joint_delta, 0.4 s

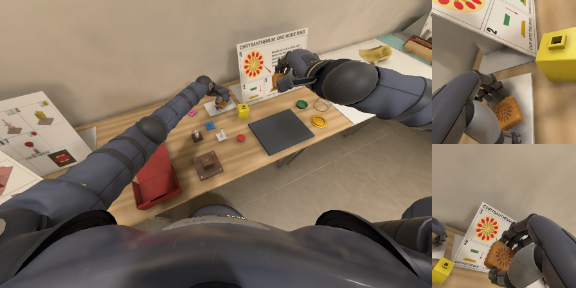R joints 86 67 -80 138 32 -70 74, 520 -202 321, 47 5 -88, 88 9 47, 40, tips 16 16 124, 21 71 126, 4 71 125, -13 71 122, -28 68 109. L joints 59 -3 -52 35 51 -44 -14, 712 -34 25, 5 -4 -100, -77 63 -7, 66, tips 15 -6 124, 21 -87 125, 4 -87 125, -12 -88 121, -27 -90 109. Torso joints 719. Base. Camera 117 0 614, 50 0 -87, 0 -100 0

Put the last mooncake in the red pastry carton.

R500500500500500500500485t500516497i500493499m499495499r500498499l500500500 L500500500501500500500485t500491500i500509500m500508500r500509500l500509501 B500500500
